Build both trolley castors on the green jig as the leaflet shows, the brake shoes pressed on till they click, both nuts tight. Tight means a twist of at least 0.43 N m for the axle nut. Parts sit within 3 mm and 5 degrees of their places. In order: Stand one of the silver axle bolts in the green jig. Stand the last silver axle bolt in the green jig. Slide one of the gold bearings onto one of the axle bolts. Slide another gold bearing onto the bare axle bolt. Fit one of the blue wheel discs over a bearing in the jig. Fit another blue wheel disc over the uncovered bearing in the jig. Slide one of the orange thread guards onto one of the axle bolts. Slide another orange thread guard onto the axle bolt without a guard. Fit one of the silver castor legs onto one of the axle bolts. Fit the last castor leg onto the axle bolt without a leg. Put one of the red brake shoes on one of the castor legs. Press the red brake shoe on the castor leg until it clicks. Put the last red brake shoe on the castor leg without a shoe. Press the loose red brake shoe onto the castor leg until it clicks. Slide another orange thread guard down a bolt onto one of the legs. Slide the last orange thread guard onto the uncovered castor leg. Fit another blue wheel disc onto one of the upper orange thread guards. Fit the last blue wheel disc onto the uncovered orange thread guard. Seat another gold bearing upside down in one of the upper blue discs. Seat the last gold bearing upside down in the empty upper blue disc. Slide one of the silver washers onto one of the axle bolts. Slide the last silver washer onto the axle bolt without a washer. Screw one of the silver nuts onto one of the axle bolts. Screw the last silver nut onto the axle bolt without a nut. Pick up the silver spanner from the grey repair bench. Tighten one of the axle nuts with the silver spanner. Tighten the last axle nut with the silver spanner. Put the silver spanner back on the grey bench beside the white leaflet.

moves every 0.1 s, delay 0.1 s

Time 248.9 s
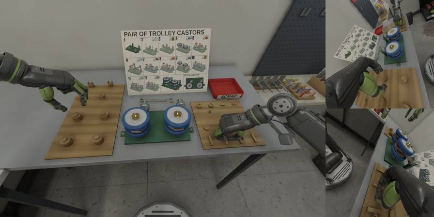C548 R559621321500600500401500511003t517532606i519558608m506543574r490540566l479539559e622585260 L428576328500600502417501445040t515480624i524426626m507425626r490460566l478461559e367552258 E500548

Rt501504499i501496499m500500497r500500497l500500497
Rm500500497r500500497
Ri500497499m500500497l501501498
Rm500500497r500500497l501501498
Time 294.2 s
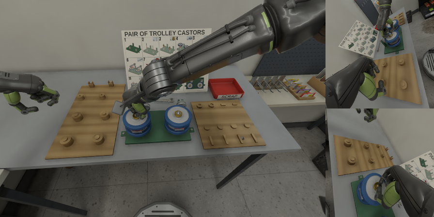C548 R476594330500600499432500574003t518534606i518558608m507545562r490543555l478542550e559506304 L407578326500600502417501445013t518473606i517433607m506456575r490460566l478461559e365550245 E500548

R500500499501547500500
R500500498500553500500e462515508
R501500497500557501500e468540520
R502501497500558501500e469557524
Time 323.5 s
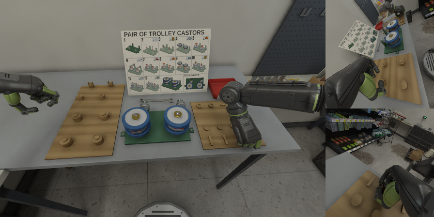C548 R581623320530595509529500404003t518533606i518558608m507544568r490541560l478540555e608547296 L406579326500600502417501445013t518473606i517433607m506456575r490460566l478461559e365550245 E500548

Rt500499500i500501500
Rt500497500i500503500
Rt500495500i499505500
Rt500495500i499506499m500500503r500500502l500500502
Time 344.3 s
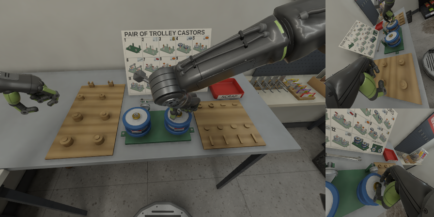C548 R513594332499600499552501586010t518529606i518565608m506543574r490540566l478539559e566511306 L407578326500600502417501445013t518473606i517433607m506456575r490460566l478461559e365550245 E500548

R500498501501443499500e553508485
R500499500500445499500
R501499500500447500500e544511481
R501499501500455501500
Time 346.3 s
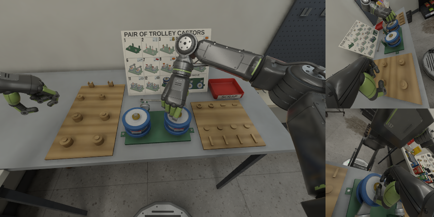C548 R511595331497600498477498403010t518529606i518565608m506543574r490540566l478539559e577550314 L406579325500600502417501445013t518473606i517433607m506456575r490460566l478461559e365550244 E500548

R502498499502466499500t500505500i501495500e473479504
R502498500502482499500
Ri501495500
Rt500497500i500495500
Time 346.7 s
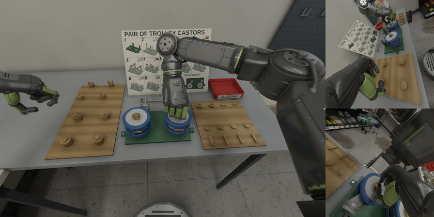C548 R512594331498600499519499402004t518533606i518561608m506543574r490540566l478539559e566543316 L407579325500600502417501445013t518473606i517433607m506456575r490460566l478461559e365550245 E500548

Ri500495500
Rt500499500i499500500
Rt500503499i500499499m500500499r500500499
Rt501506498i501497497m500500497r500500497l501500497
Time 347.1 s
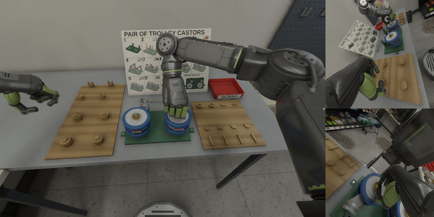C548 R512594332499600499518499402005t518531606i518558608m506543574r490540566l478539559e566543316 L406579325500600502417501445013t518473606i517433607m506456575r490460566l478461559e365550245 E500548

Rt501505498i501495497
Rt500504498m500500497r500500497
Rt500505498i501494497m500500497r500500497l501501498
Rm500500497l501501498
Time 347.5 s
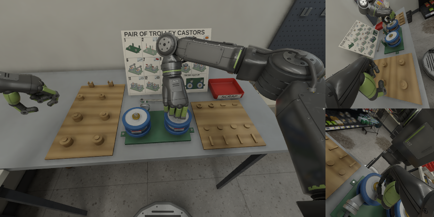C548 R512594332499600499518499402002t518534606i518558607m507544570r490540562l479539556e566543316 L406579325500600502417501445013t518473606i517433607m506456575r490460566l478461559e365550245 E500548

Ri501493497m500500497r500500497l500500498
R501499499500502500500m500500497l500500498
R501499499500512500500m500500497r500501497l500500498e506499499
R501500499500525500500
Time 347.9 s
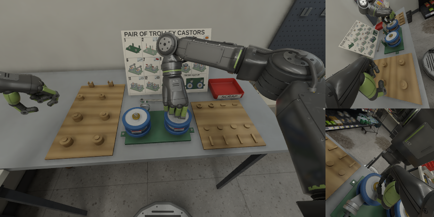C548 R512594332499600499515499401002t518534606i518558608m507544566r490540559l479540553e566543316 L406579325500600502417501445013t518473606i517433607m506456575r490460566l478461559e365550245 E500548

R501500499500540500500m500500497l500501498e528501494
R501501500500552500500
R502500500500557501500m500501498r499501499e548498484
R502500500499558501500
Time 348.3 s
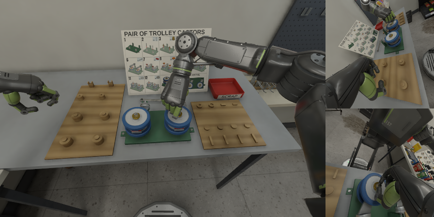C548 R512594332500600500453500412002t518534606i518557608m507544563r490541557l478541551e577543313 L407578325500600502417501445013t518473606i517433607m506456575r490460566l478461559e365550245 E500548

R502499500499559501500e547492476
R502499500500558500500m500501500r500502499l500501500
R501499500501552500500e531479476
R501498500501546501500
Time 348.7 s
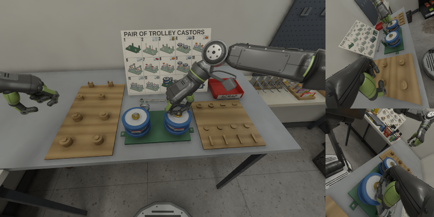C548 R512594333500600499403500477002t518534606i518557608m507545563r490543556l478542551e596539304 L406578325500600502417501445013t518473606i517433607m506456575r490460566l478461559e365550245 E500548

R501498500501541501500e511467482
R501498499501535501500e501463485
R501498499501530501500
R501498499500528501500e489465491
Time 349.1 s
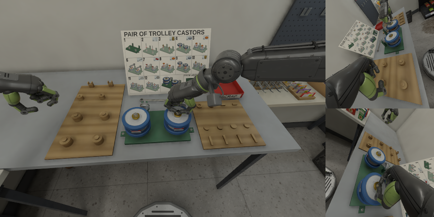C548 R512594333499600500406500534002t518534606i518557608m507545563r490543556l478542551e601525296 L406578326500600502417501445013t518473606i517433607m506456575r490460566l478461559e365550245 E500548

R502498499500527500500e488472494
R502499499500528500500e494490499
R501499499500531500500e500510506
R501498500501532500500e499520512
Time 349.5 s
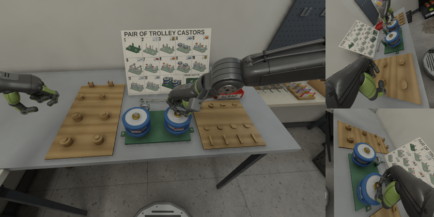C548 R512594332500600499427500568002t517534606i518557608m507545563r490543556l478542551e598515294 L406579326500600502417501445013t518473606i517433607m506456575r490460566l478461559e365550245 E500548

R502498500501534500500e495523516
R501499499501542501500
R501499498501550501500
R500499498500555500500
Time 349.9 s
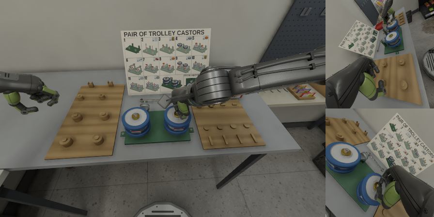C548 R512595332499600500476500597002t517534606i518557608m507545563r490543556l478542551e594523300 L406579326500600502417501445013t518473606i517433607m506456575r490460566l478461559e364550245 E500548

R501499498500558500500e444490520
R501499498500559500500e442487514
R502499498500559500500
R502499497499559500500e456503510
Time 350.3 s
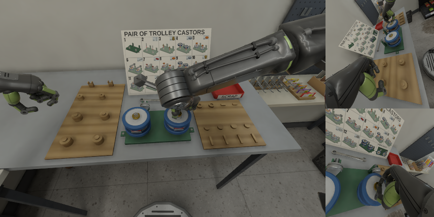C548 R513594332498600500557501582002t517534606i518557608m507545563r490543556l478542551e573519308 L406578326500600502417501445013t518473606i517433607m506456575r490460566l478461559e365550245 E500548

R502499497498559500500e460500506
R501499497498559500500e461490499
R500499497499557499500e461482492
R500499498499547500500e458471483
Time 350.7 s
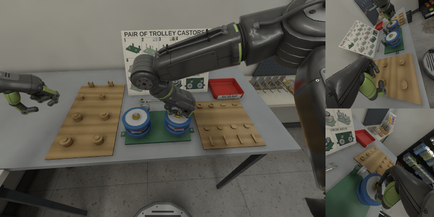C548 R513595331499600500600501509002t517534606i518557608m507545563r490543556l478542551e557518310 L407579326500600502417501445013t518473606i517433607m506456575r490460566l478461559e365550245 E500548

R500498499500534501500t500503499i501495497e460469479
R500498500500518501500t500501500i500498499e475482486
Rt500499500i500501500
R502498499500501500500t501497500i500503499
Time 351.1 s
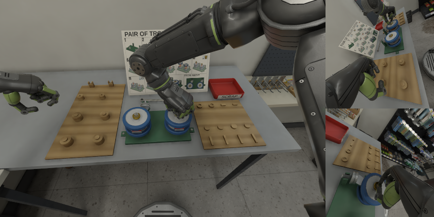C548 R513595332499600499595501467002t517534606i518558609m507545563r490543556l478542551e543508304 L407579326500600502417501445013t518473606i517433607m506456575r490460566l478461559e365550245 E500548

Rt500495500i499505499
R501499499t500493502i499507500m500499505r500498503l501498503
Rt500496500m500498507r500499503l500499503
Rt500500499i500502500m500498507r500498506l500498505
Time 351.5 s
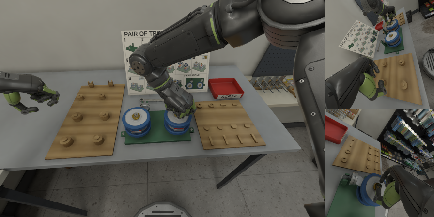C548 R513595332499600500594500467012t517527607i517565608m507544566r490542558l478541553e542507304 L407579326500600502417501445013t518473606i517433607m506456575r490460566l478461559e365550245 E500548

R501499499500498500500t500502499m500500506r500499504l500499503
R502499499500488500500e508504504
R502500499500475500500m500500503r500500502l501500502e520510509
R502500499500459500500r500500502e526509508
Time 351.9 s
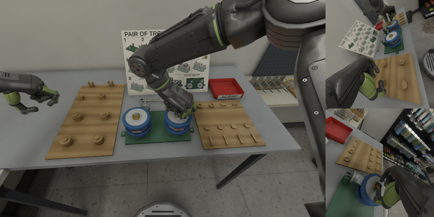C548 R513595331500600499598500479011t517529606i518565608m507544573r490541562l478539556e544508304 L407579326500600502417501445013t518473606i517433607m506456575r490460566l478461559e365550245 E500548

R502499500501448500500r500500502
R501499500501443500500r500500502l500500502e527494497
R501499500500442500500e538503501
R501499501501442500500e548512502
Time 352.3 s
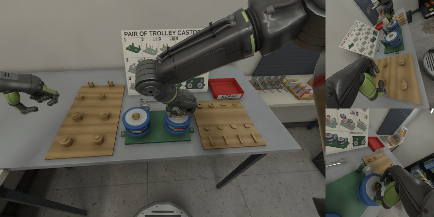C548 R513595332499600499584501554010t517529606i518565608m507543574r490541565l478539559e555509305 L407578326501600502417501445013t518473606i517433607m506456575r490460566l478461559e365550245 E500548

R501499502501442500500
R501499501501443500500
R500498500501443500500e553507485
R500499500500444499500
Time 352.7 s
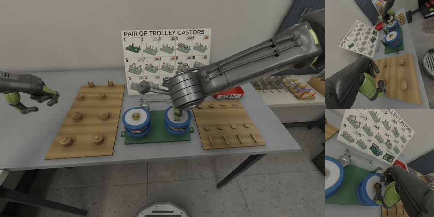C548 R513594332499600499513501599010t517529606i518565608m507543574r490541565l478539560e577513304 L406578326500600502417501445013t518473606i517433607m506456575r490460566l478461559e365550245 E500548

R501499500500446499500e545512482
R501499501500454500500
R501499501500463501500
R501500500499468501500e513503492
